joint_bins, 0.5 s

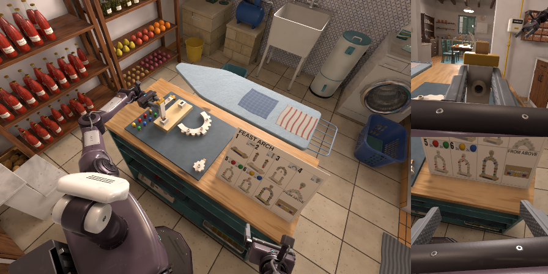R joints 59 105 -21 138 -61 25 -67, 412 -251 282, 58 41 -71, 57 -82 0, 110. L joints 32 77 -41 48 -18 108 -120, 467 528 189, 32 -93 20, -95 -32 0, 31. Torso joints 689. Base. Camera 152 -201 968, 40 43 -81, 79 -61 6

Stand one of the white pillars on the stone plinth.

128 128 128 128 128 128 128 255 127 126 129 127 128 129 127 0 128 128 128 128
